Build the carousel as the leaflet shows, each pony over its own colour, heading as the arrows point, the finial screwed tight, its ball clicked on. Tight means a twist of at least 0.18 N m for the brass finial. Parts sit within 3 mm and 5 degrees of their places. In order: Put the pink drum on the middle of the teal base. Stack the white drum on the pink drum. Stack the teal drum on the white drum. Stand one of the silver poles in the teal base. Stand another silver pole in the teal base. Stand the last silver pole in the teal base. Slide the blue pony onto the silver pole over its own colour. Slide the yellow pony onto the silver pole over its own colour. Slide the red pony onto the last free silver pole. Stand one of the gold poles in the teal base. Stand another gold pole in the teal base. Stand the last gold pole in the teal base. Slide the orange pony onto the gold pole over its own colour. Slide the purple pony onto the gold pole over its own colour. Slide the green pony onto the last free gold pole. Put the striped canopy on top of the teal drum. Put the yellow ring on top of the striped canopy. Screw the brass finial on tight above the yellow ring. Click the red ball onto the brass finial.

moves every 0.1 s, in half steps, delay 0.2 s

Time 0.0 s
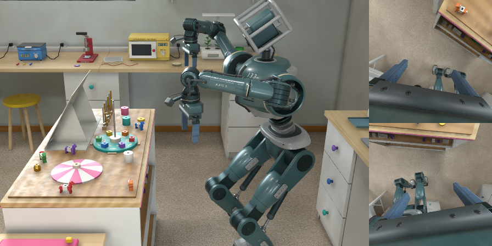C522 R511645787500600499471500596110e547608851 L507659615499600500470500595110e580617607

hold
B501499501
B504495503
B509489506
B514483510
B518478513
B522474516
B525471518
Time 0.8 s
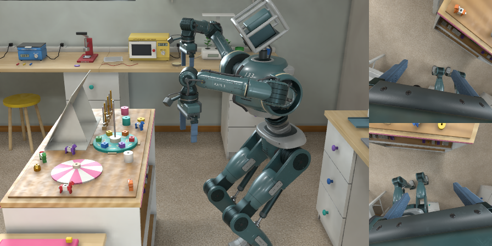C522 R505645789500600500468500595110e537608854 L504659617499600500468500595110e577617611

B527468520
B529465521
B531463522
B531463522
B531463522
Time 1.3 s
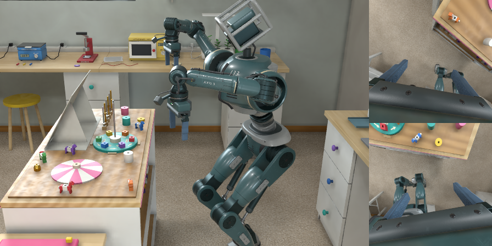C522 R483645793500600500462500592110e509608860 L494659622499600500462500592110e567617622

B530464522
B529466521
B527468519
B524472517
B520476515
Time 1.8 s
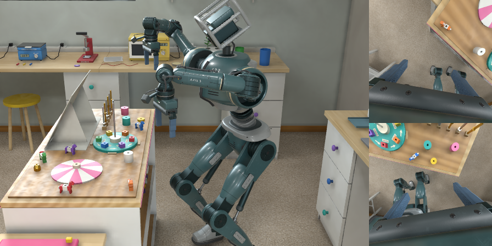C522 R457645796500600499455500589110e479608865 L482659626499600500454500589110e555617632

B516481512
B512485509
B508490505
hold
hold
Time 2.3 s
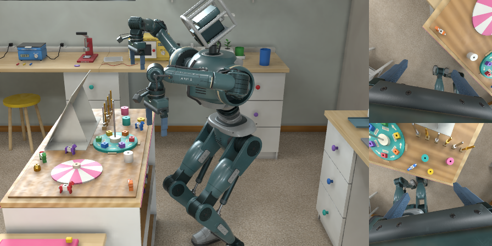C522 R443645797500600499451500587110e464608867 L475659629499600500450500587110e549617637

hold
hold
hold
hold
hold
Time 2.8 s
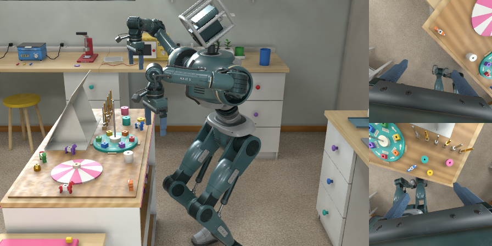C522 R442645797500600499451500587110e464608867 L475659629499600500450500587110e549617637

R498498501498504500500
R495498503496508499500
R491496504494512499500e506506508
R488496505492516498500e510506509
R486494507490520498500e511510513
R483494510488522499500e511514515
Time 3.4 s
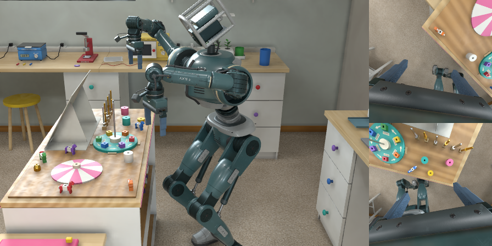C522 R441644798501600496456504590110e465609869 L475659629499600500450500587110e549617637

R481494512486526497500e512516517
R478494513484530496500e512522517
R476494513483532494500e512524517
R474494514483534494500e512524517
R472494516481536493500e510528517
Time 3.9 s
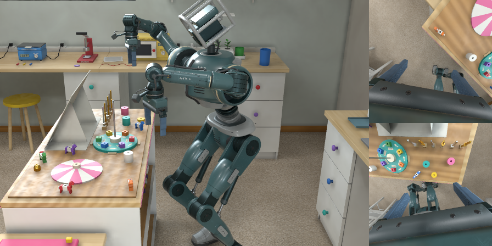C522 R435643801502598482482518597110e468614873 L475659629499600500450500587110e549617637

R468494515478538491500e508532516
R466496514476538488500e507534514
R464498514477538486500e503536513
R464500514477538484500
R462502512476540482500e496538507
